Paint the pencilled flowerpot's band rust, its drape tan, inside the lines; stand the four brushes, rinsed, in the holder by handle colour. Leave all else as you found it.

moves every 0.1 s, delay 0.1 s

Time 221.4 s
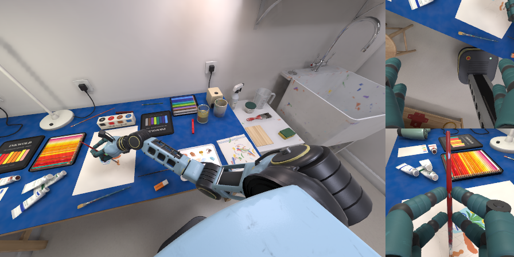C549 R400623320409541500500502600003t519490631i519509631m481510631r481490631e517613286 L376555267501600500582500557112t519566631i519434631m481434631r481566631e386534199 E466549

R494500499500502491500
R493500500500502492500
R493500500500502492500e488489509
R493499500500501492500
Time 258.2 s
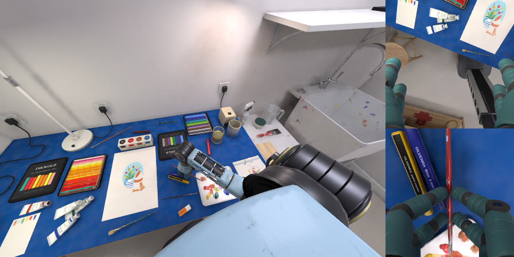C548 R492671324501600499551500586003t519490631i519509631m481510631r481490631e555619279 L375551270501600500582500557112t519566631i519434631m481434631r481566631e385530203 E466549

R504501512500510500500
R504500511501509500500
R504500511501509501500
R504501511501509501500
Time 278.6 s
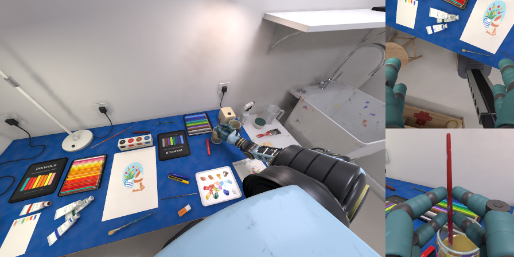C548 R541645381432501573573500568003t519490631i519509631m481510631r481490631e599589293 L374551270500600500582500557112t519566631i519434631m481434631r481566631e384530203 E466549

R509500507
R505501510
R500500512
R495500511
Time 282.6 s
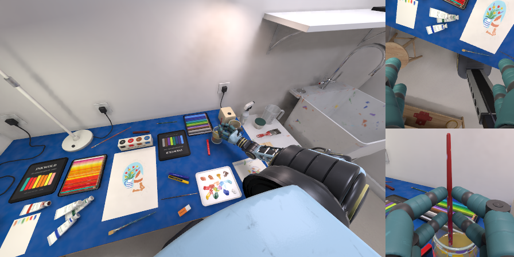C548 R543645382432501573573500568003t519490631i519509631m481510631r481490631e598589294 L374551270500600500582500557112t519566631i519434631m481434631r481566631e384530203 E466549

R501499511
R496499509
R492499503
R492500497
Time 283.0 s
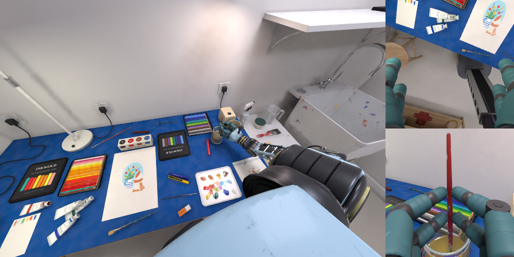C548 R543645386432501573573500568003t519490631i519509631m481510631r481490631e597590295 L374551270500600500582500557112t519566631i519434631m481434631r481566631e384530203 E466549

R494499494
R497496494
R499493496
R500487498
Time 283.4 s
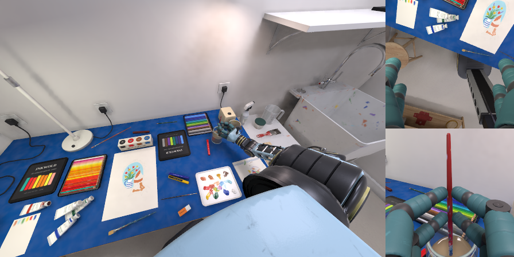C548 R541645385432501573573500568003t519490631i519509631m481510631r481490631e598590294 L374551270500600500582500557112t519566631i519434631m481434631r481566631e384530202 E466549

R500482499
R500477499
R500473499
R500470499
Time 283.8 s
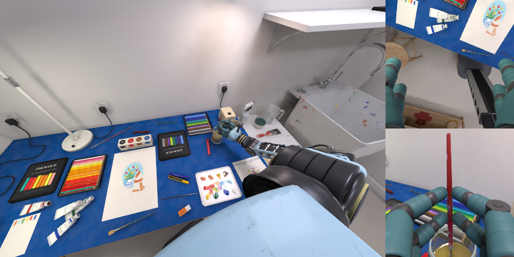C548 R541639385432501573573500568003t519490631i519509631m481510631r481490631e601585294 L374551270500600500582500557112t519566631i519434631m481434631r481566631e384530202 E466549

R499469499
R499470499e511477502
R499472498
R499476498
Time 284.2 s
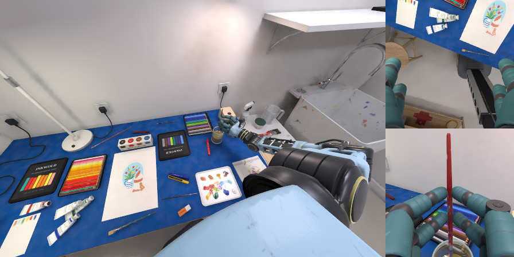C548 R541629385432501573573500568003t519490631i519509631m481510631r481490631e605577294 L374551270500600500582500557112t519566631i519434631m481434631r481566631e384530203 E466549

R500481497
R500486498
R500491498
R500495499
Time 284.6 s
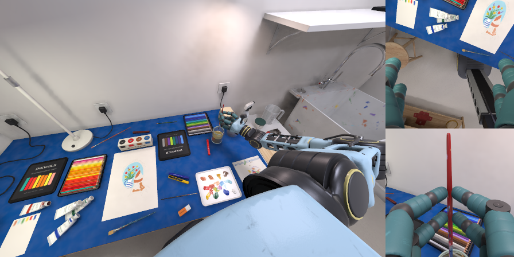C548 R541623384432501573573500568003t519490631i519509631m481510631r481490631e607573293 L374551270500600500582500557112t519566631i519434631m481434631r481566631e384530203 E466549

hold
hold
hold
R501499498
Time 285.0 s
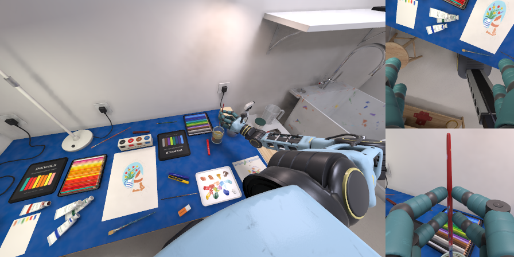C548 R541622384432501573573500568003t519490631i519509631m481510631r481490631e607573293 L374551270500600500582500557112t519566631i519434631m481434631r481566631e384530203 E466549

R501498498499500499500
R502498496498501498500
R502499494496501497500
R502500492495502496500
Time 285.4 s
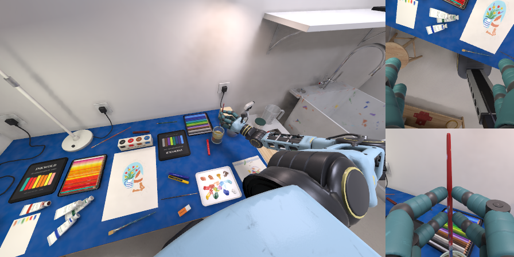C548 R541622384432503573573500568003t519490631i519509631m481510631r481490631e608572292 L374551270500600500582500557112t519566631i519434631m481434631r481566631e384530203 E466549

R502499491495502496500
R502499491495503495500
R502499492494503495500
R501500492494503495500
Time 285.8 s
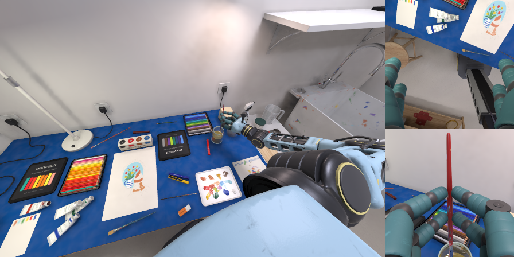C548 R542622381435511575575500566003t519490631i519509631m481510631r481490631e610571287 L374551270500600500582500557112t519566631i519434631m481434631r481566631e384530203 E466549

R501500492494502495500
R501500491494502495500
R501500491494502495500
R501501491494503495500
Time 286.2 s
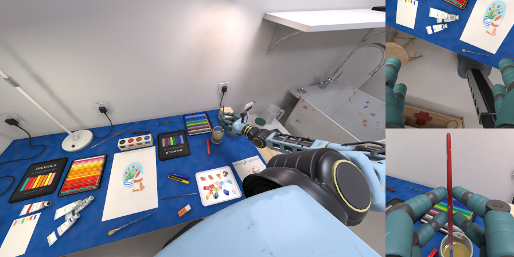C548 R542623379438521575577501564003t519490631i519509631m481510631r481490631e611571282 L374551270500600500582500557112t519566631i519434631m481434631r481566631e384530203 E466549

R502502491494503495500
R502502492494503495500
R501503492493502496500
R501504492493502496500
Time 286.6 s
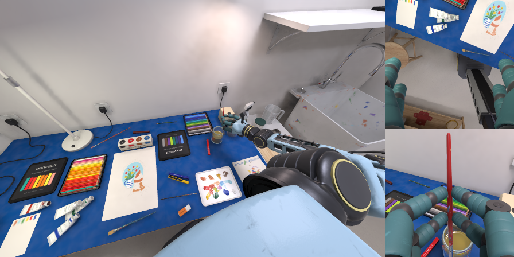C548 R543624376442530576579500561003t519490631i519509631m481510631r481490631e611574276 L374551270500600500582500557112t519566631i519434631m481434631r481566631e384530203 E466549

R500506491493502496500
R500507491493503495500
R499507491494503495500
R498507491494503496500
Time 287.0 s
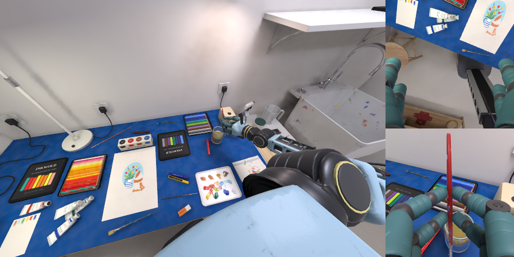C548 R543626374446539575581501558003t519490631i519509631m481510631r481490631e609581269 L374551270500600500582500557112t519566631i519434631m481434631r481566631e384530203 E466549

R498508491493502496500
R499510491493502496500
R500511491493502496500
R501512490493503495500
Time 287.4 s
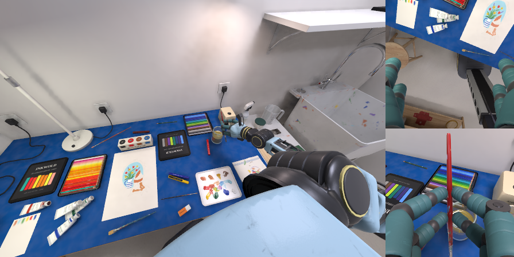C548 R542630371450547573583501556003t519490631i519509631m481510631r481490631e605587265 L374551271500600500582500557112t519566631i519434631m481434631r481566631e384530203 E466549

R501511490493503495500
R501511490493503495500
R502511491493502496500
R502511491493502496500
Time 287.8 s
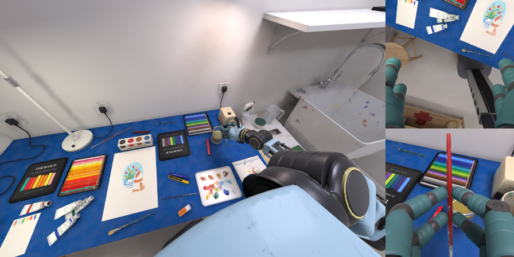C548 R543634368455555570585501553003t519490631i519509631m481510631r481490631e602591262 L374551270500600500582500557112t519566631i519434631m481434631r481566631e384530203 E466549

R503511491493502496500
R503511492494502495500
R504512492494501495500
R505512492495498496500
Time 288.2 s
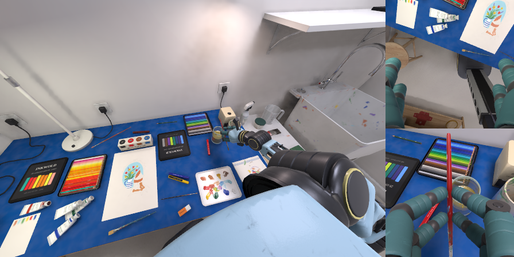C548 R544638365460563567586501551003t519490631i519509631m481510631r481490631e601592261 L374551270500600500582500557112t519566631i519434631m481434631r481566631e384530203 E466549

R506512492495496497500
R506512491496494497500
R507512490496494497500
R508513489496493496500e508489504
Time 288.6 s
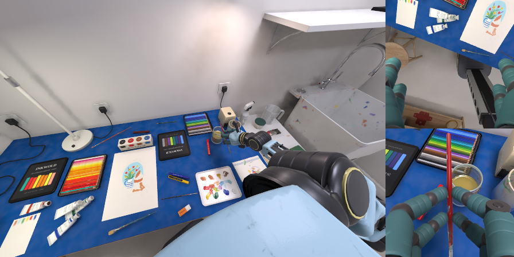C548 R545642363460568561584500555003t519490631i519509631m481510631r481490631e604589263 L374551271500600500582500557112t519566631i519434631m481434631r481566631e384530203 E466549

R509513488495493496500e504494500
R508513489496493496500e500500498
R508513489496493497500e498503496
R508514488496493497500e496505494
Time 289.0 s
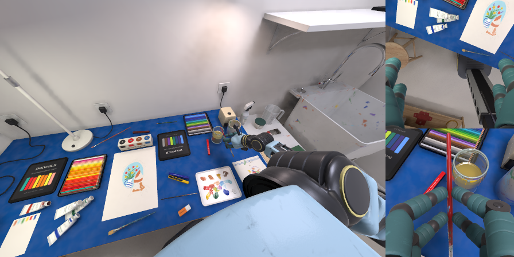C548 R548647359458573555579499561003t519490631i519509631m481510631r481490631e605588262 L374551270500600500582500557112t519566631i519434631m481434631r481566631e384530203 E466549

R509514487496493497500e495506492
R509514486496493497500e495506492
R509514486496493497500
R509514486496493497500e497503495
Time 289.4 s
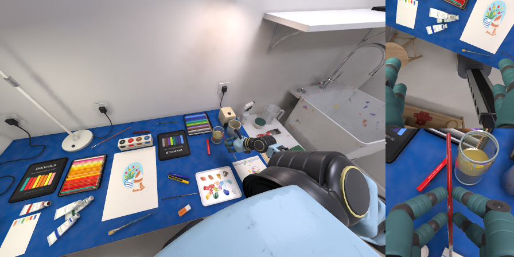C548 R551652355457576548574499568003t519490631i519509631m481510631r481490631e603589260 L374551270500600500582500557112t519566631i519434631m481434631r481566631e384530203 E466549

R509515486495494496500e495505494
R509515486496494497500
R509514487496494497500
R508512489497495497500
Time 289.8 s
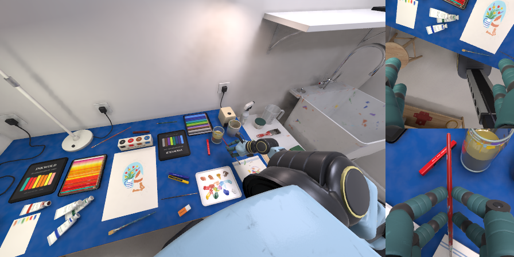C548 R554657350456580541568500573003t519490631i519509631m481510631r481490631e602590258 L374551271500600500582500557112t519566631i519434631m481434631r481566631e384530203 E466549

R507510492497496498500
R506507494498497498500
R505504496
hold
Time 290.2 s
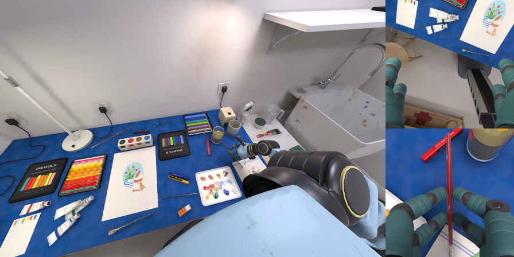C548 R556661348456582537565501576003t519490631i519509631m481510631r481490631e603589259 L374551271500600500582500557112t519566631i519434631m481434631r481566631e384530203 E466549

hold
R500500499
hold
hold
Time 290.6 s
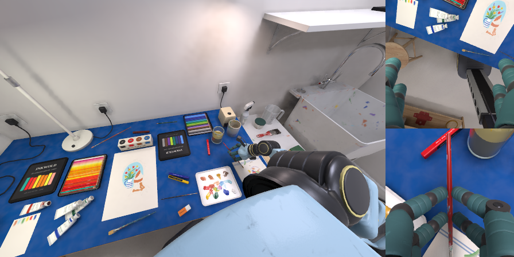C548 R556661347457583536565500576003t519490631i519509631m481510631r481490631e603589259 L374551271500600500582500557112t519566631i519434631m481434631r481566631e384530203 E466549

hold
R500501500
R499504500
R498505501
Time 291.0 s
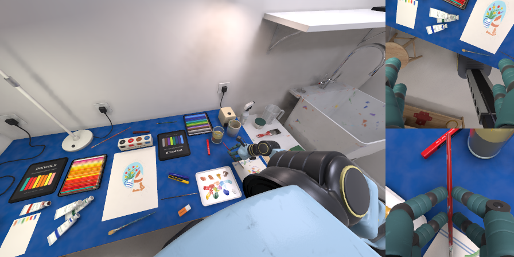C548 R556661347457583536565500576003t519490631i519509631m481510631r481490631e603589259 L374551270500600500582500557112t519566631i519434631m481434631r481566631e384530203 E466549

R497505502
R496504504
R495503504
R495501504
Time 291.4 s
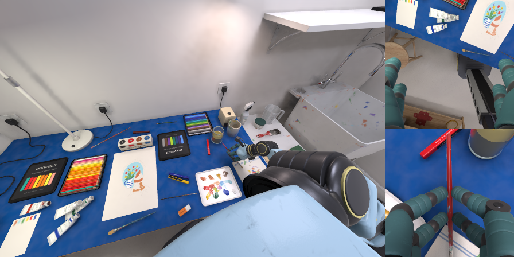C548 R555663348457583536565500576003t519490631i519509631m481510631r481490631e602591261 L374551271500600500582500557112t519566631i519434631m481434631r481566631e384530203 E466549

R495500504
R495500504
R494501504
R494500504
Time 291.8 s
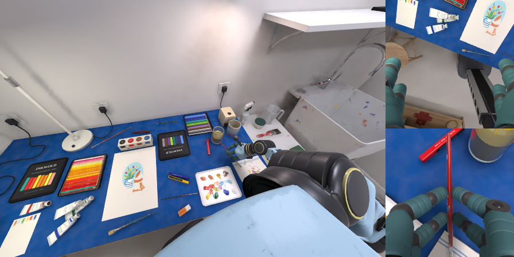C548 R553663350457583536565500576003t519490631i519509631m481510631r481490631e602592263 L374551271500600500582500557112t519566631i519434631m481434631r481566631e384530203 E466549

R494500505
R495500504
R495500504
hold
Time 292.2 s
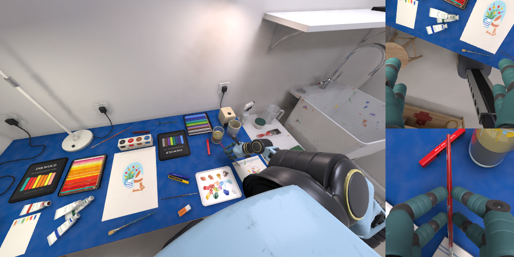C548 R551664352457583536565500576001t519491631i519508631m481510631r481490631e601593264 L374551271500600500582500557112t519566631i519434631m481434631r481566631e384530203 E466549

R498499501i500496498
Ri500497499
hold
hold
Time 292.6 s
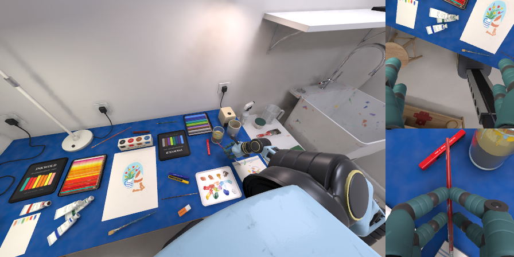C548 R550664352457583536565500576000t519493630i519505630m481510631r481490631e601593265 L374551270500600500582500557112t519566631i519434631m481434631r481566631e384530203 E466549

R499497499500499501500
R497494499501498501500
R495490499501497501500
R493487497501496501500
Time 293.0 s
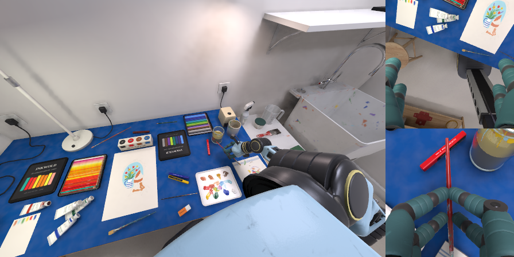C548 R550663352456582536564501577000t519493630i519505630m481510631r481490631e601593265 L374551271500600500582500557112t519566631i519434631m481434631r481566631e384530203 E466549

R490487494501495502500
R487488491501493502500
R485490488501492502500
R484491486501491502500
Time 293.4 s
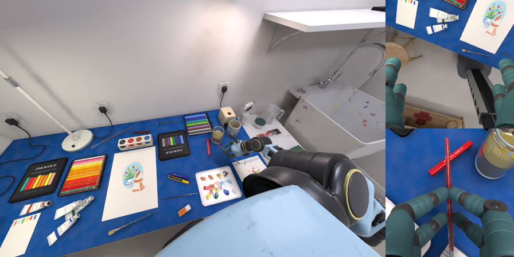C548 R546659350452581534559501581000t519493630i519505630m481510631r481490631e602591264 L374551270500600500582500557112t519566631i519434631m481434631r481566631e384530203 E466549

R483492485501492502500
R482493485501492502500
R481494485501492502500
R481495484501491501500
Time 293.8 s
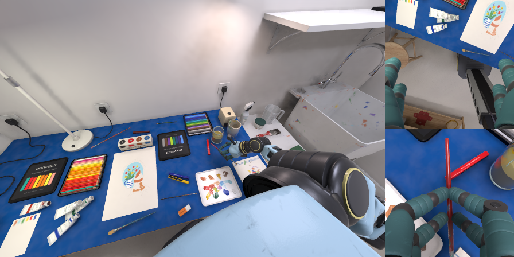C548 R540656346448580530551501586000t519493630i519505630m481510631r481490631e603590263 L374551270500600500582500557112t519566631i519434631m481434631r481566631e384530203 E466549

R479495484501491502500
R479495483501491502500
R478495484501492502500
R479496483500492502500
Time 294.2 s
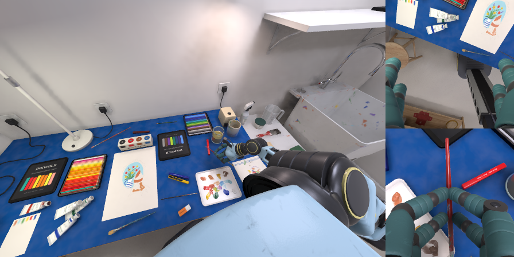C548 R533654340443578526542500591000t519493630i519505630m481510631r481490631e603590263 L374551271500600500582500557112t519566631i519434631m481434631r481566631e384530203 E466549

R479497484500492502500
R480499484500491502500
R481500484501491502500
R481501484501491502500
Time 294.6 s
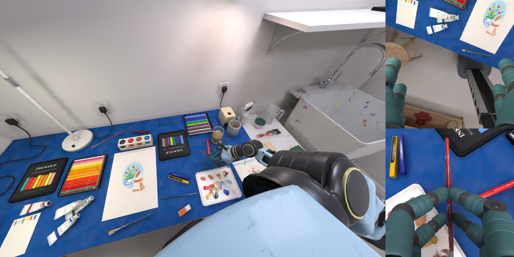C548 R526654335440577521533501594000t519493630i519505630m481510631r481490631e603591264 L374551271500600500582500557112t519566631i519434631m481434631r481566631e384530203 E466549

R480501485501492502500
R479501485500492502500
R479500486500492502500
R479500486500491502500e499503511
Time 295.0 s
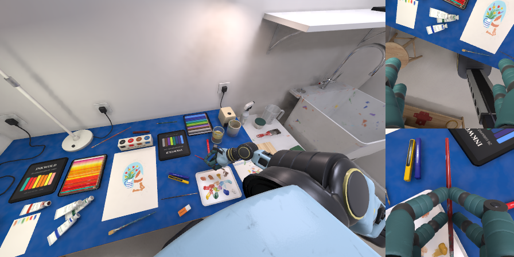C548 R519654330437576515524500597000t519493630i519505630m481510631r481490631e602592265 L374551270500600500582500557112t519566631i519434631m481434631r481566631e384530203 E466549

R479501486500491502500
R479502485501491503500
R480503485501492503500
R482503486500493502500
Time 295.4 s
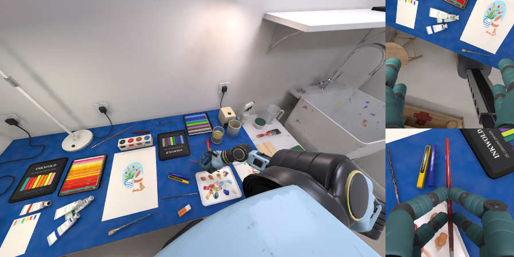C548 R512655325434574509514500599000t519493630i519505630m481510631r481490631e601593268 L374551271500600500582500557112t519566631i519434631m481434631r481566631e384530203 E466549

R485503487500494502500
R489503489500495501500
R504499502500501500500
hold
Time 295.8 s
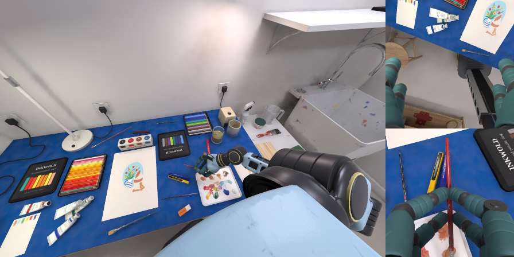C548 R507656321432573505507500600000t519493630i519505630m481510631r481490631e600595269 L374551271500600500582500557112t519566631i519434631m481434631r481566631e384530203 E466549

hold
hold
hold
hold
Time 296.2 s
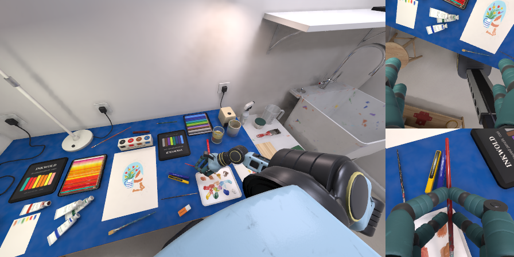C548 R509655323432573506510500600000t519493630i519505630m481510631r481490631e600594269 L374551270500600500582500557112t519566631i519434631m481434631r481566631e384530203 E466549

R499500499500501500500
R499500500500502499500
R497500501500503498500
R496499503500504497500
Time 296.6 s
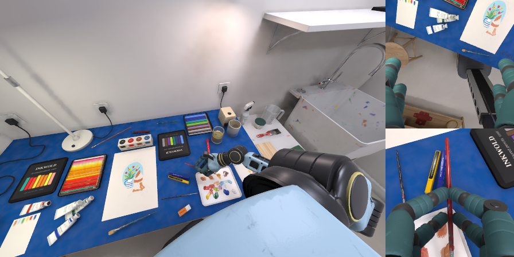C548 R508655323433574507511500599000t519493630i519505630m481510631r481490631e600595269 L374551270500600500582500557112t519566631i519434631m481434631r481566631e384530203 E466549

R494500503499505497500
R494500504499506496500
R493501505498507496500
R494502506499507496500
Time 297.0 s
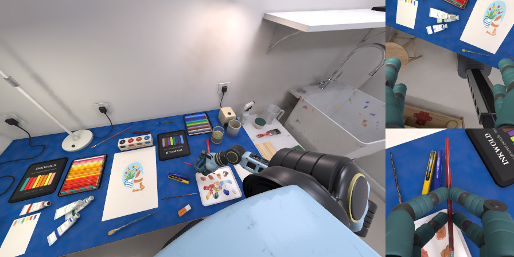C548 R506656324436577510517501599000t519493630i519505630m481510631r481490631e597598269 L374551270500600500582500557112t519566631i519434631m481434631r481566631e384530203 E466549

R494502506499507496500
R494502506499507496500
R495502506499507496500
R494502505499507496500
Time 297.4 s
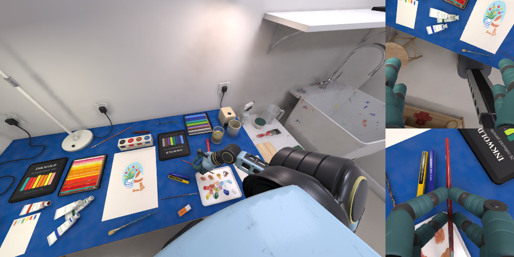C548 R504656327441580514525501597000t519493630i519505630m481510631r481490631e593602269 L374551270500600500582500557112t519566631i519434631m481434631r481566631e384530203 E466549

R495503505499507496500
R494503506498507495500
R494503506498507495500
R494503506499507496500
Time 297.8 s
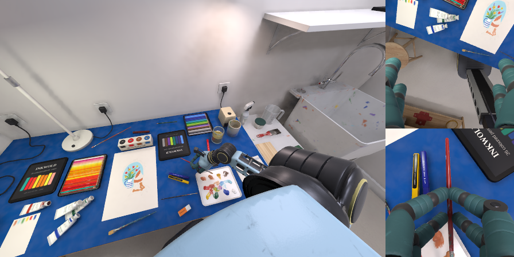C548 R502658329447583517533502594000t519493630i519505630m481510631r481490631e589605269 L374551270500600500582500557112t519566631i519434631m481434631r481566631e384530203 E466549

R494502505499507496500
R495503505499507496500
R495502506499508496500
R496503505499507495500
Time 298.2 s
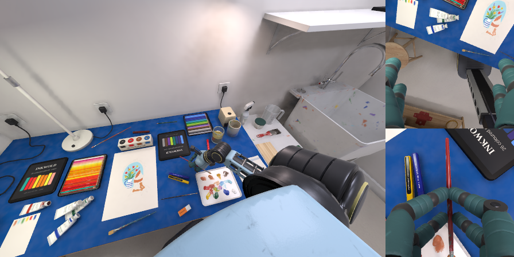C548 R500659331452586520541501591000t519493630i519505630m481510631r481490631e584609269 L374551270500600500582500557112t519566631i519434631m481434631r481566631e384530203 E466549

R496504505499507496500
R497504505498507496500
R497504505498507496500
R497503506497507496500
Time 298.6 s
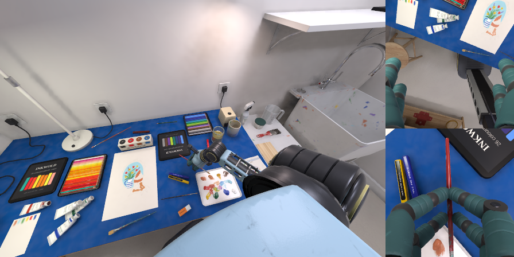C548 R499660333458588522548501588000t519493630i519505630m481510631r481490631e580612270 L374551270500600500582500557112t519566631i519434631m481434631r481566631e385530203 E466549

R497503506497507496500
R497503507497507496500
R497505507497507496500
R496506508497507496500
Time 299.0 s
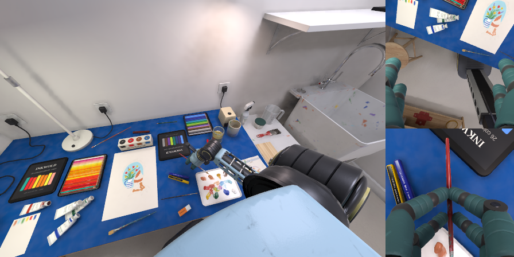C548 R498662335464591522555501583000t519493630i519505630m481510631r481490631e575614272 L374551270500600500582500557112t519566631i519434631m481434631r481566631e385530203 E466549

R496506508497507496500
R497506508497506496500
R497507508497506496500
R497508508497507496500
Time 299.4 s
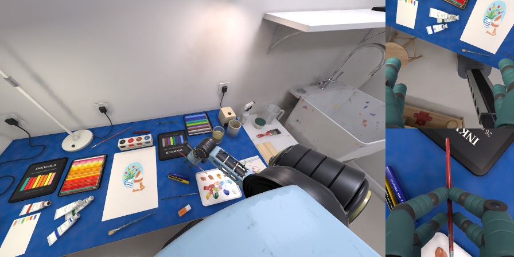C548 R496664338471593521562502579000t519493630i519505630m481510631r481490631e569616275 L374551270500600500582500557112t519566631i519434631m481434631r481566631e385530203 E466549

R498508507497507496500
R499507506497507496500
R499507505497507496500
R499508505497507496500
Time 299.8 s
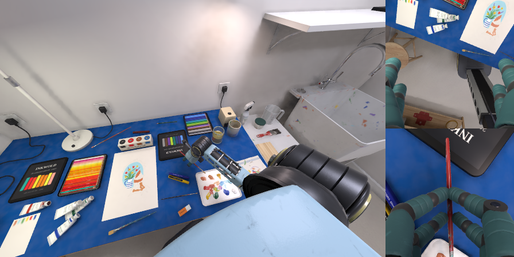C548 R496667340477595520568501574000t519493630i519505630m481510631r481490631e564617277 L375551270500600500582500557112t519566631i519434631m481434631r481566631e385530203 E466549

R499509505497507496500
R500510505497506497500
R501510505498506497500
R502510505498506497500
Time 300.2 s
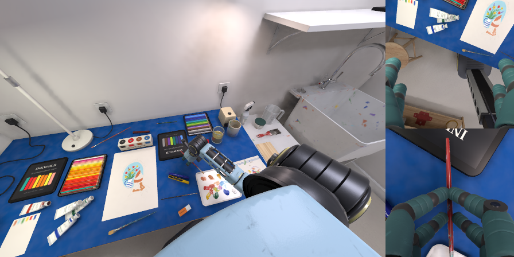C548 R495670342482597518573501568000t519493630i519505630m481510631r481490631e560618279 L375551270500600500582500557112t519566631i519434631m481434631r481566631e385530203 E466549

R502508505498505498500
R503507504498505498500
R502505503
R502503502
